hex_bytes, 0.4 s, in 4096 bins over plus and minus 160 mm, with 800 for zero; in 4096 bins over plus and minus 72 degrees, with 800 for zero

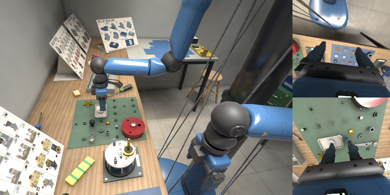R -173 552 622, 0 100 -1, 21 -1 -98, 42. L 202 453 244, 0 100 0, 21 0 -98, 94. Base. Camera 645, 6 61 79, 100 -9 0

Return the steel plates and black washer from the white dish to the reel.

7455D89AC8008008008DF800800800800800800000800800800
